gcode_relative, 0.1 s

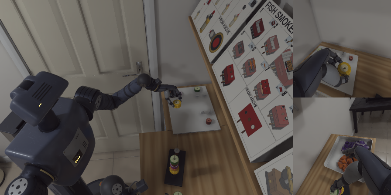R 540 -147 1177, 57 51 -64, 44 -85 -28, 96, tips 15 -12 123, 21 106 124, 4 106 125, -13 107 122, -28 104 102. L 441 454 1056, 51 -34 -79, -57 -83 -1, 23, tips 15 -21 124, 14 -73 125, 7 -45 63, -10 -42 56, -22 -41 51. Base. Camera 594 -372 1967, -25 65 -72, 96 28 -8

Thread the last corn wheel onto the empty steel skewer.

T2 G91 G1 X5.9 Y-20.2 Z8.2 A-0.1 B0.0 C-4.0 S7.4
